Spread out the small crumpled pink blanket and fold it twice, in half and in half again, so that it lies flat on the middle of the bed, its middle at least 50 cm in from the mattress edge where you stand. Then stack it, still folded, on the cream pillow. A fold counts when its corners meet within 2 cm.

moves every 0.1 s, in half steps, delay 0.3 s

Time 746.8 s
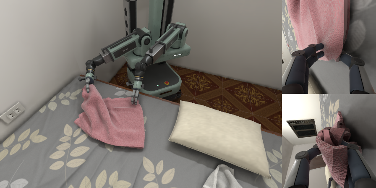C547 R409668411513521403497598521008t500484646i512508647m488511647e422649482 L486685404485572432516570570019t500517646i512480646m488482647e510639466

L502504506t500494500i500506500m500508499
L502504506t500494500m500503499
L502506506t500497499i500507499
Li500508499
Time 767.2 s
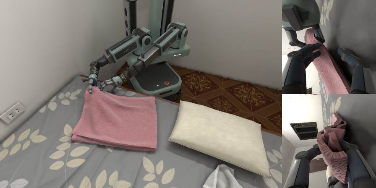C547 R414668409508518402499598518008t500484646i512508647m488512647e429650482 L430678424419534452529594517043t500531645i512471647m488471647e496652471

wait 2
L500492496
L498486492
L495480488
L495480488
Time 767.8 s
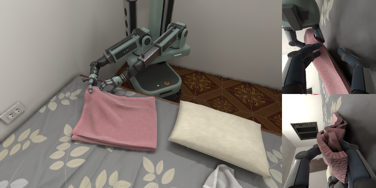C547 R414668409508517402499599517008t500484646i512508647m488512647e430650482 L430678424419534452529594517043t500531645i512471647m488470647e496652471

L493484484
L493488482t500499500m500501500
L491490480
L491492480
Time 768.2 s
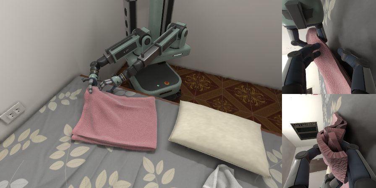C547 R414668409508517402499599517008t500484646i512508647m488512647e430650482 L429675423419534452529594517043t500531645i512471647m488470647e495650469

L493492486t500494499i500505499m500505499
L498492492t500495500i500505500m500505500
L502492498t500495500
L502492500t500496500i500504500m500504500
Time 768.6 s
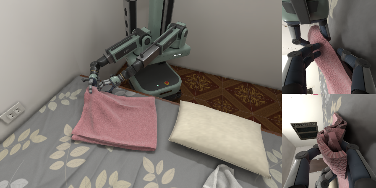C547 R414668409508517402499599517008t500484646i512508647m488512647e430650482 L428674419419534452529594517042t500530645i512471647m488472647e493649466

L502492500t500496500i500505500m500504500
Lt500495500i500505500m500505500
Li500505500m500505500
L502498502t500496500i500505500m500505500
